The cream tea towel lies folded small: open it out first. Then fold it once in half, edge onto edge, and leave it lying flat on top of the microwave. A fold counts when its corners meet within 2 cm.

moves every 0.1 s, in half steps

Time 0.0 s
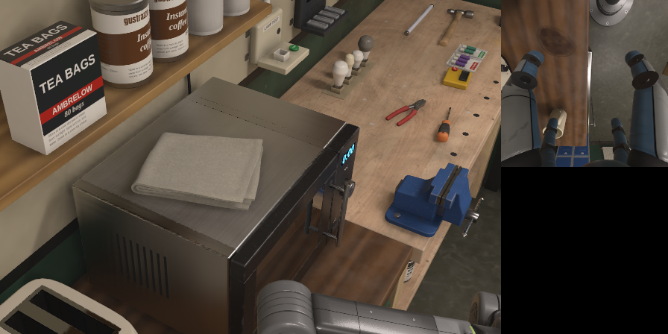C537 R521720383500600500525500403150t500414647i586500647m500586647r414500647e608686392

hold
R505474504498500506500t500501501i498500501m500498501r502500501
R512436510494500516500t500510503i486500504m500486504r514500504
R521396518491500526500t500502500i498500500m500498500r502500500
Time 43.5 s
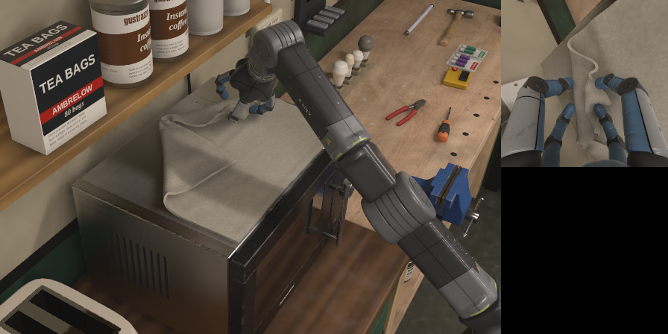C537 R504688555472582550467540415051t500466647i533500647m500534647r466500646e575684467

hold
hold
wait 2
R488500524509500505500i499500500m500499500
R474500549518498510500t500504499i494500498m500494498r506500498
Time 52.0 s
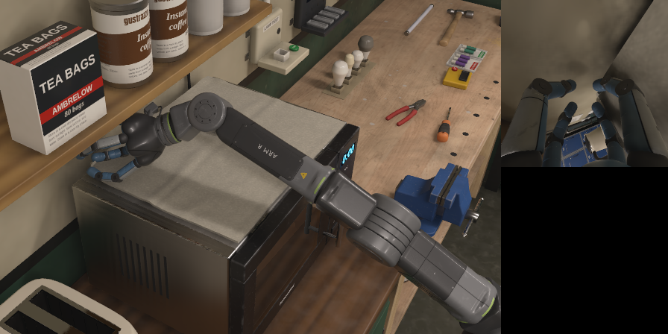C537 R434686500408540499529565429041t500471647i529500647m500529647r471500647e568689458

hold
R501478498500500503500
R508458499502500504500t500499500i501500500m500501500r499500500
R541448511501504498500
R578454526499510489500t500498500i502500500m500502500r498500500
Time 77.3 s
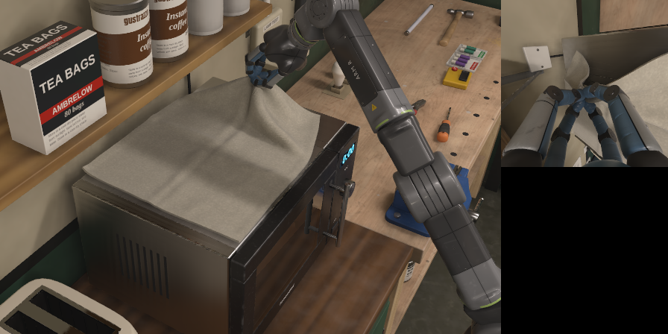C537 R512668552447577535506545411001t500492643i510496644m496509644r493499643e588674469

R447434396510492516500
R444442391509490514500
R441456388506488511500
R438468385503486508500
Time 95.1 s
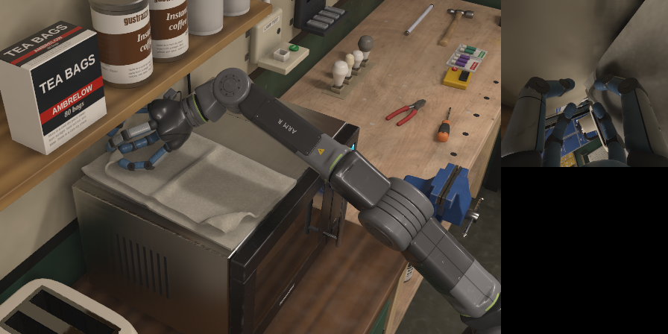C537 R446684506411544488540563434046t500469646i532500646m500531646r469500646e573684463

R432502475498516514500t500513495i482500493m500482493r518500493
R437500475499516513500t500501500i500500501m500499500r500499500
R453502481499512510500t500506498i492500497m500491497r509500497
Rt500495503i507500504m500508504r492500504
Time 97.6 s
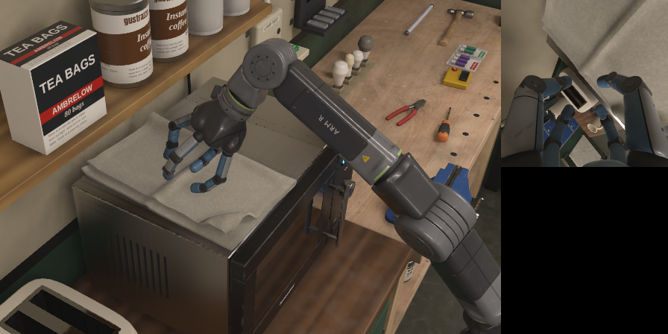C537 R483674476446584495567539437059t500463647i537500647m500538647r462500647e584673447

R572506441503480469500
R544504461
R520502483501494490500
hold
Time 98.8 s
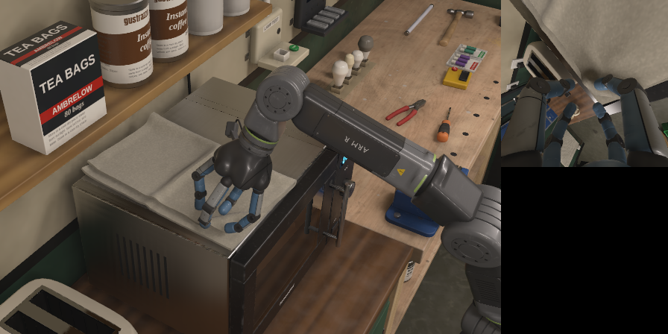C537 R496684459460591489581530449044t500470646i531500646m500530646r470500646e599666437

R507540492t500501500i499500500m500498500r502500500
R504526498t500503499i496500499m500496499r504500499
R503514503t500503500i497500500m500498500r503500500
R503508505i498500499m500497499r503500499
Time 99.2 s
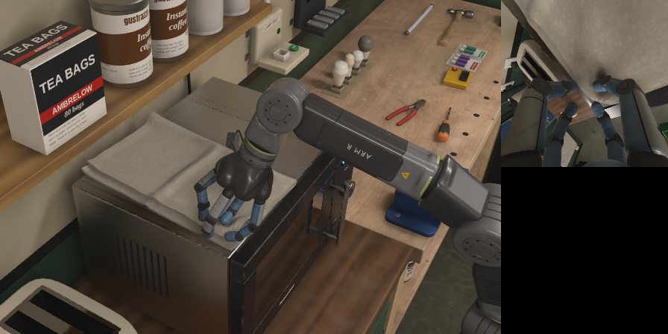C537 R497688458460591489581529449039t500472646i528500646m500527646r473500646e602664436

Rt500500501i500500501m500500501r499500501
R503504505t500504501i497500501m500496501r503500501
R503502505t500505500
R505502507t500506500i496500500m500494500r505500500
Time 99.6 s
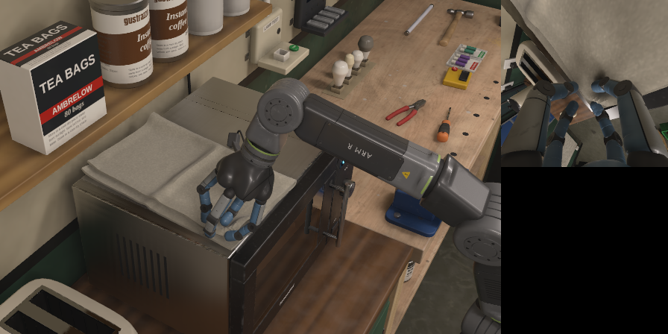C537 R497689459461591489581529449031t500477647i525500647m500524647r475500647e603664437

R503502508t500504500i495500500r505500500
Rt500505500i495500500m500495500r506500500
R502504507i496500500m500496500r505500500
R503504505t500502499i498500499m500497499r503500499
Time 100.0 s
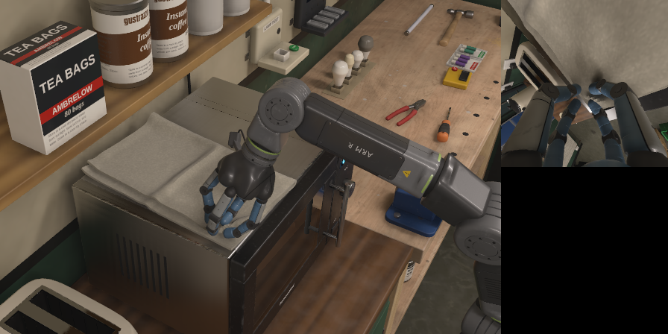C537 R498689460461591489581529449021t500482647i520500646m500519647r481500647e603664437

R505504507t500504498i495500498m500494497r505500497
R505502507t500502500i496500501m500497500r503500500
hold
Ri501501500m500500501r499500500
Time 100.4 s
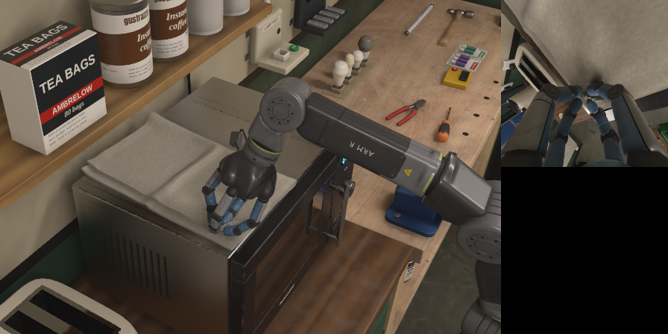C537 R498690461461591489581529449016t500484646i516499647m500516647r484500646e604664437

Rt500503499i497501498m500495498r504500498
Rt500501500i499501500m500499500r501500500
Rt500502499i495500499m500495498r504500499
hold
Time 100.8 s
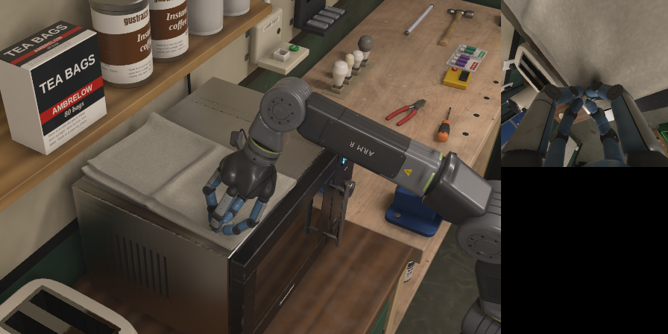C537 R498690461461591489581529449012t500486646i515499646m500514646r486500645e604664437

Rt500502499
Rt500499501i501501501m501501501r498500502
Rt500501500i498501499m501497499r501500500
Rr502500499
R500500503t500499500i500501500m501499500r500500501
Rt500501499i497501499m501496498r502500499
Rt500502501i498501501m501499500r501500501
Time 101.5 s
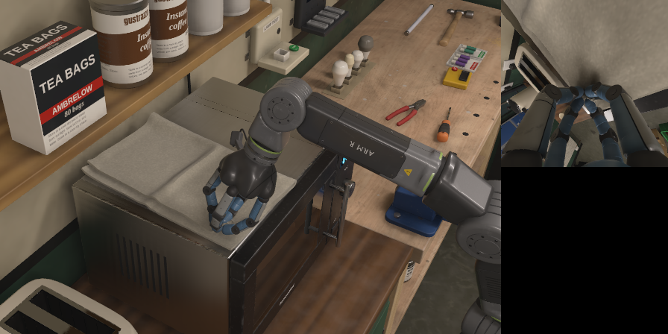C537 R498690461461591489581529449010t500487646i513499646m499512646r488500646e604664437

R500502500t500501500i498501499m501497499r502500499
Rt500501499i497502498m501496498r502500499
Rt500499500i500501500m501500500r499500500
R500500500t500502499i496502498m501496498r502500499
Rt500502500i496502499
Rr503500499
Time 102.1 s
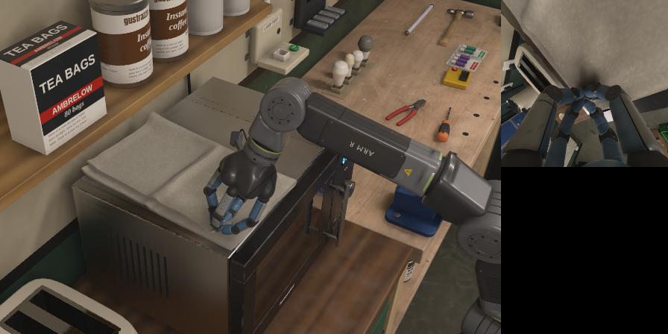C537 R498690461461591489581529449007t500489645i512498646m498512646r490500645e604664437

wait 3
Rt500499501i500501500m502500500r498500501
Rt500501499i496501498m502496498r502500499
Rt500503501i497502501m502497501r502500502
Rm502496501
Rt500504501i495501500m502495500r504500501
Rt500506500i493501499m502492499r506500500
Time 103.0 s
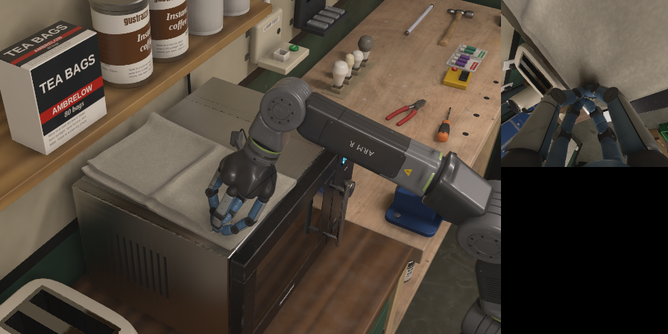C537 R498690461461591489581529449005t500491648i512499648m498512648r490500648e604664437

Rt500507499i492501499m502491498r507500499
Rt500508498i491502498m502490498r510499500
Rt500506498m502493497
Rt500508496i488502494m502487494r511499494
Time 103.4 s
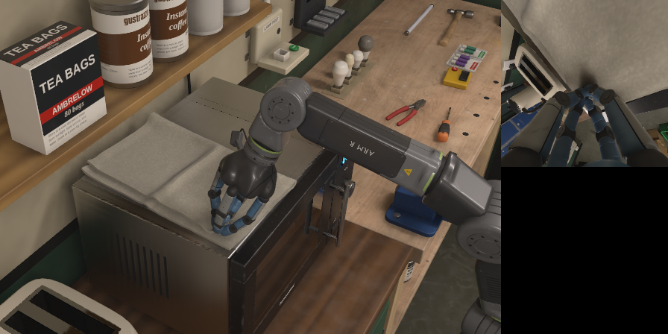C537 R498690461460591489581529449003t500492649i511498650m498511650r492501652e604664437

Rt500510495m502486493r513499493
hold
Rt500508496i488502494r512499494
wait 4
R501486496t500510495i486502493m503485493r514499493
R502472494t500514492i480502489m503479488r520499488
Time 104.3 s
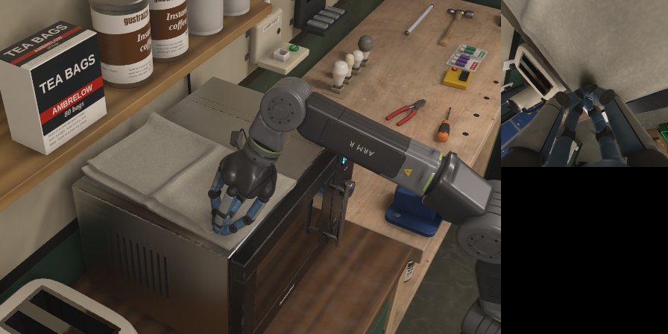C537 R498690461461591489581529449001t500494649i510498649m497511650r492501651e604664437

R501470493t500518489i474502484m503473483r527499483
R501480496
Rm502473483
hold
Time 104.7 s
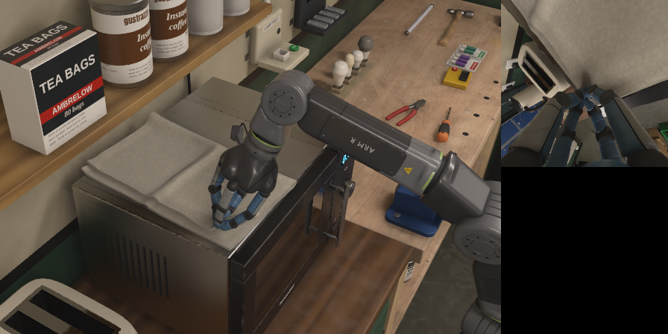C537 R499686460460591489581529449000t500494648i510498649m498510650r493501650e603664437

hold
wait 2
R504500490
R507502480
R508504472
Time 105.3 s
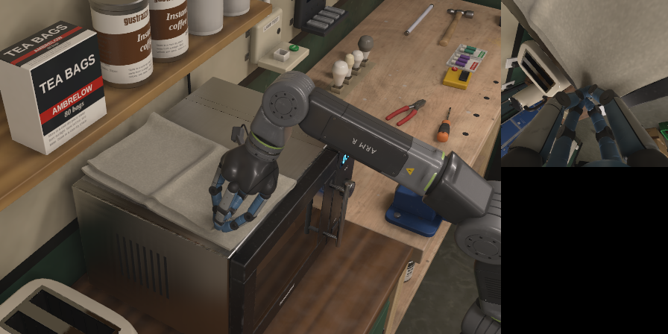C537 R499686459461591489581529449000t500494648i510498649m497510650r493501650e603664437

R508508470
R506512471
R507514474
R504510483
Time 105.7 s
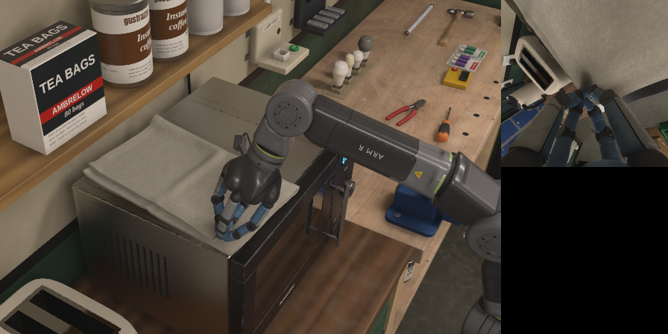C537 R500687455461591489581529449000t500494648i510498649m497510650r493501650e607663437

hold
hold
R501502498
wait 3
Rt500512492i480502488m502479488r520499488
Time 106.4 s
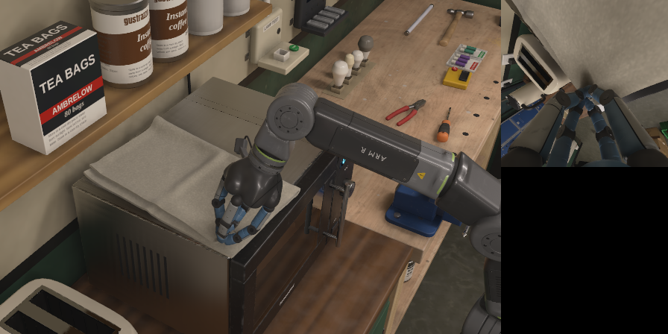C537 R500688454461591489581529449000t500494648i510498649m497510650r493501650e608662437

R498500499t500502496i492502494m502491493r506499493
Rt500495498i500502497m503500497r497499496
Rt500495499i501503498m503501498r496499497
Ri501503498m503501498r497499498
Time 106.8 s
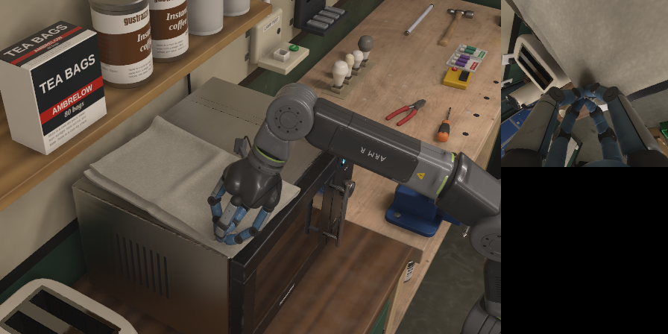C537 R500688454460591489581529449007t500489646i513499648m499512648r489500647e608662437

Ri499503498m503500498r499500499
Rm503499498
Rt500497500i501502499m503501498r497500500
R501502498i502502499m503502498
Ri502502499
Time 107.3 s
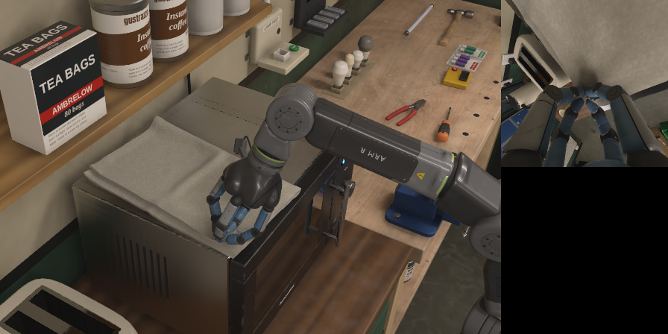C537 R500688454461591489581529449012t500486647i515500646m500515646r487500646e608662437

Rt500499500
Rt500497500i503501499m501503500r496500500
R498500499i503501500
R498500496t500496500i504500500m500504501r496500500
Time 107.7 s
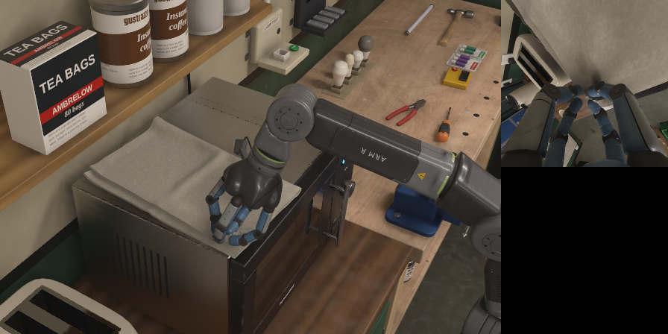C537 R500689454461591489581529449017t500484647i517501645m502517645r484500646e608662437

R497500495t500497500i503500501m499502501r497500500
R495500493t500496500i503499501m498503501r496500500
R495498493t500497500m499503501r496500501
R495498493t500497500i503499501r496500501
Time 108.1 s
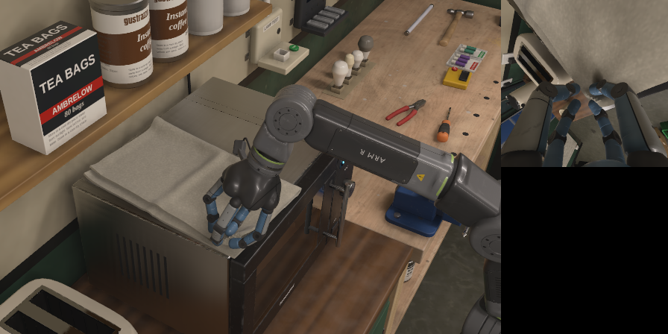C537 R500688453460591489581529449026t500479647i521500646m500521646r480500646e607663436

R497498492t500497500i504500500m500504500r496500500
R497500492i503500500m500503500
R497500492t500496500i504500500m500504500r496500500
R497498492t500497500
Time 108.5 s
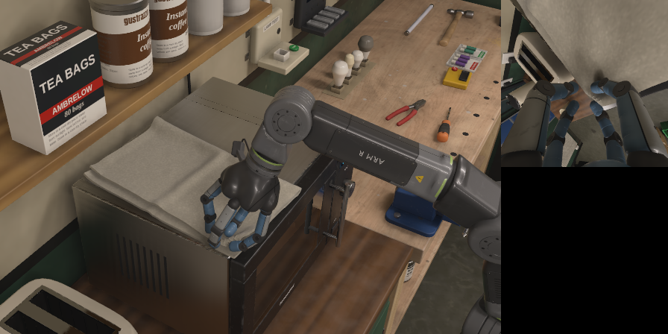C537 R499688452461591489581529449033t500476647i525500646m500524647r476500646e607663436

Rt500495500i504500500m500505500r495500500
R497498495t500497500m500503500r497500500
R497498495t500495500i505500500m500505500r495500500
R495494493t500498500i503500500m500503500r497500500
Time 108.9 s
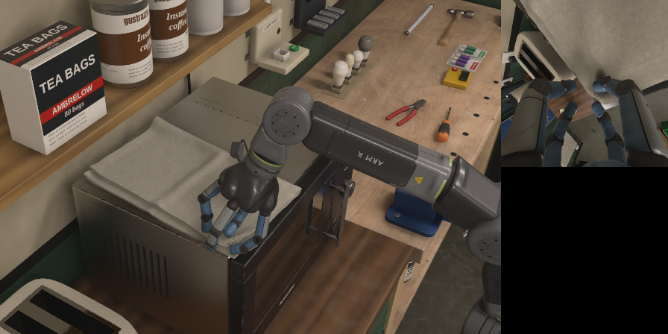C537 R499688451461591489581529449042t500471647i529500646m500529647r471500647e606663435

R492470501499502502500t500496500i504500500m500504500r496500500
R483446514500506503500
R459438544499514507500i503500500m500503500
R437446575498524511500t500499500r498500500
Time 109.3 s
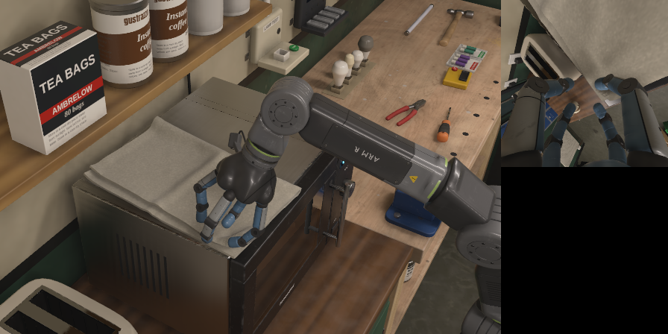C537 R497682452459591490579530447050t500467647i533500647m500533647r467500647e601665435

R418458601497530516500t500499500
R411468608496532517500
R431478586497526513500
hold
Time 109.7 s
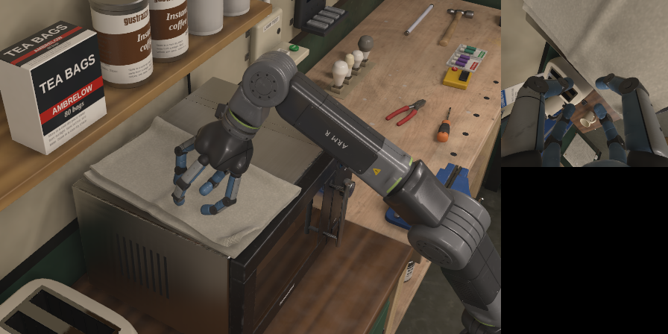C537 R485676466452587496568535436052t500466647i534500647m500534647r466500647e586672442

R480496523
hold
hold
hold
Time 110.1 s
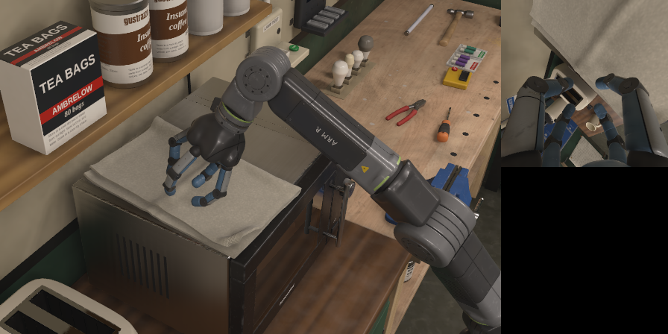C537 R482676469450587497565535433052t500466647i534500647m500534647r466500647e584673444

R514502496501486498500
R529504491502472494500
R543508487504460493500
R550510485504454490500
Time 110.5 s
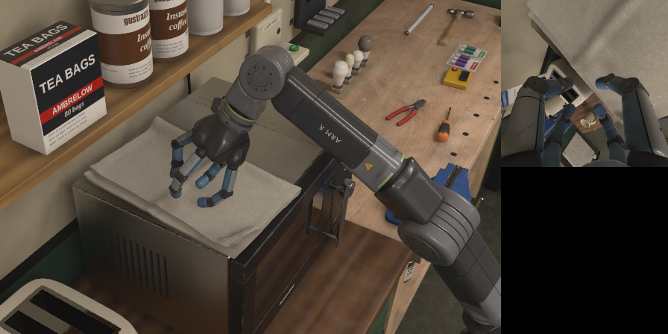C537 R485676468452588493572535440052t500466647i534500647m500534647r466500647e586672444

R551510484504452490500
R551510484504452490500
R551510484504452490500
R554512483502452491500
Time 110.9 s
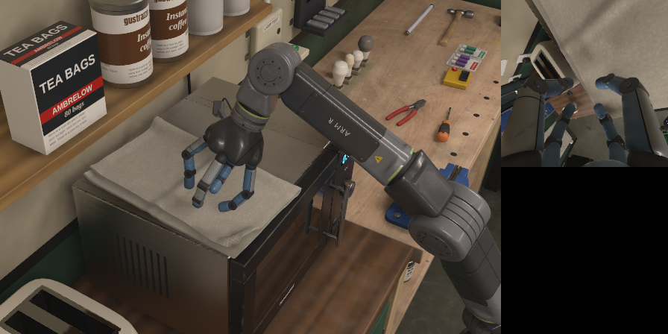C537 R493678466459590484586532460052t500466647i534500647m500534647r466500647e589670444

R561516481501450493500
R568518480501450496500
R575522478500450497500
R573522476501452498500
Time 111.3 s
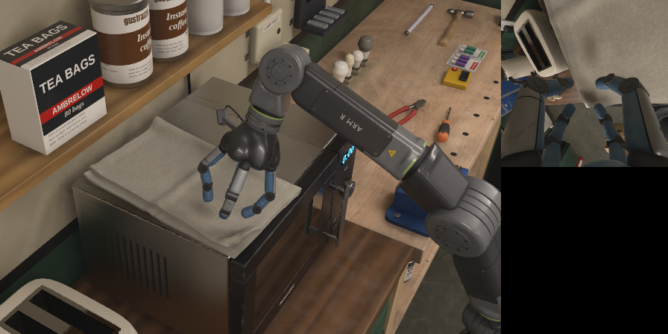C537 R502680463467591475594530483052t500466647i534500647m500534647r466500647e596666444

R557518483500464500500
hold
hold
hold
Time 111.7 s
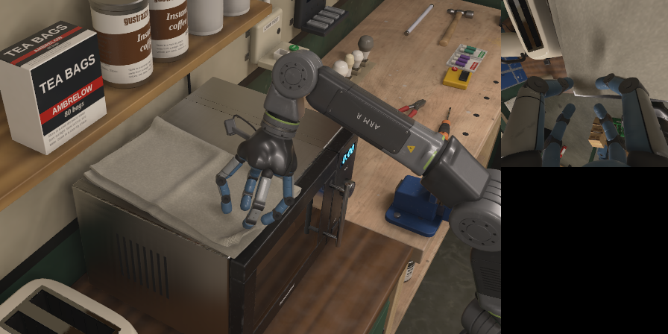C537 R509682460471591470595530498052t500466647i534500647m500534647r466500647e603663444

hold
hold
R500512500
R500526500
R500536500
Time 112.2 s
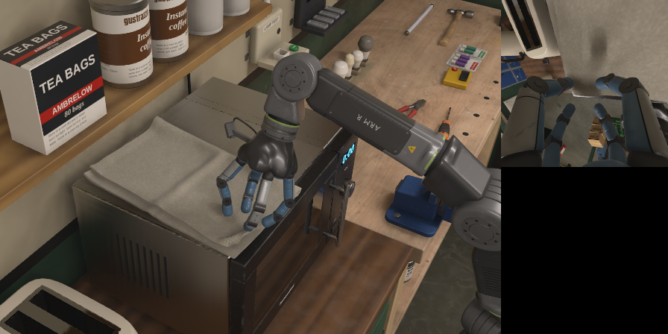C537 R510684460471591470596530498052t500466647i534500647m500534647r466500647e604663444

R500536500t500503500i498500500m500497500r503500500
R500528503t500503499i495500499m500495499r505500499
R500516506t500502500i498500500m500498500r502500500
R499508507t500501500i499500500m500499500r502500500
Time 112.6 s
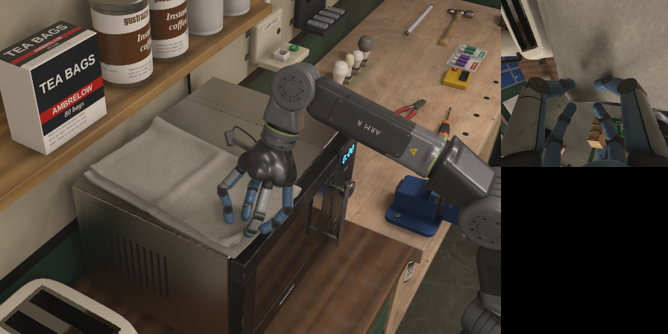C537 R510688461471591470596529498046t500469646i531500646m500531646r469500646e606662444

R499504507t500503500i496500499m500496499r504500499
R499504507t500504500i496500500m500496500r504500500
R499502507t500502499i497500499m500497499r503500499
R499502507t500502499i497500499m500496499r504500499
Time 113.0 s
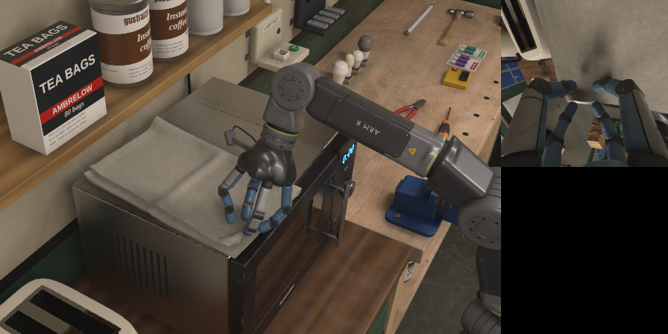C537 R509689462471591470596530498039t500472646i527500645m500527646r473500646e606662444

R499502507t500503501i497500501m500497501r503500501
R499502507
R499502507t500503501i498500501m500497501r503500501
R499502507t500505500i496500500m500495500r505500500
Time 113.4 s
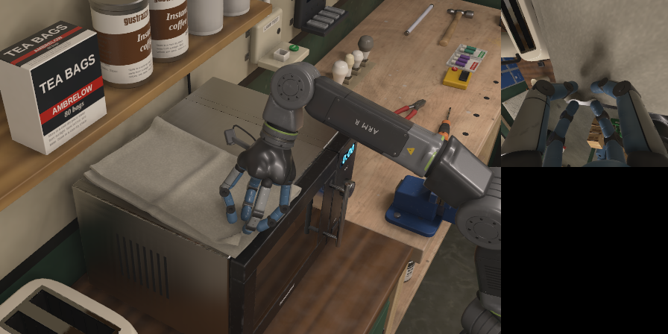C537 R509689463471591470596529498032t500476647i524500646m500524647r476500647e605662444

R499502507t500503499i497500499m500496499r504500499
R499502507t500504499i495500499m500494498r506500498
R499502507t500504500i497500501m500496500r504500500
R499502507i497500501m500496501r504500501
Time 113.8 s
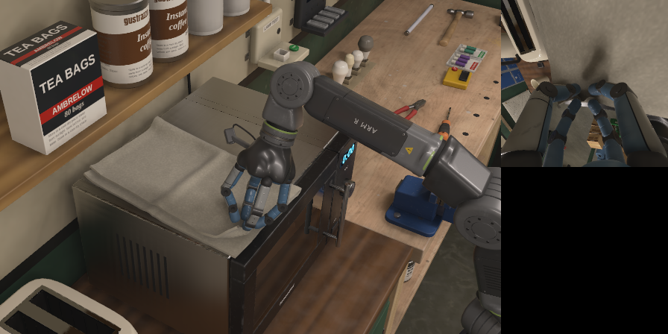C537 R509689464471591470596530498022t500481646i519500646m500519646r482500646e605663444

R499502507t500504501i497500501m500497501r503500501
R500502506t500502499i497500499m500497499r503500499
Rt500504499i495500498m500495498r505500498
Rt500501500i499500500m500499500r501500500
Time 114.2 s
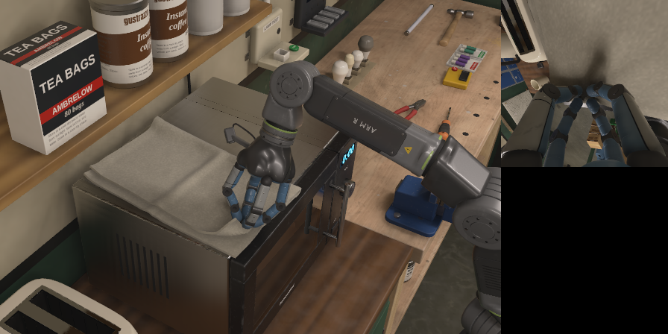C537 R509690465471591470596530498014t500485646i515500645m500515646r486500646e604663444

Rt500501501i499500501m500499501r501500501
Rt500501500i499500500m500499500r501500500
Rt500503499i496500498m500495498r505500498
Rt500501500i499500500m500498500r501500500
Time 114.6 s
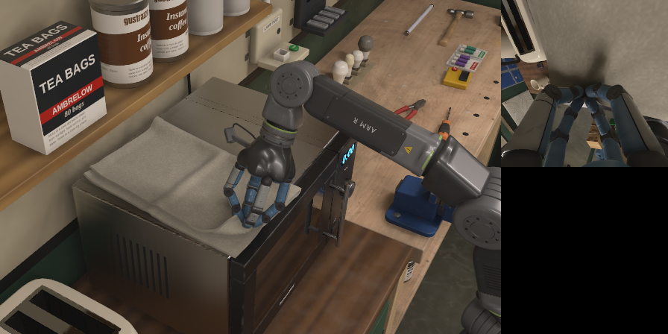C537 R509690465471591470596530498011t500487646i514499645m499513646r488500646e604663444

R499500502t500502499i496500499m501496499r504500499
Rt500502499r503500499
Rm501496498
Ri497501499r502500499
R502502501t500501500
hold
Rr502500499
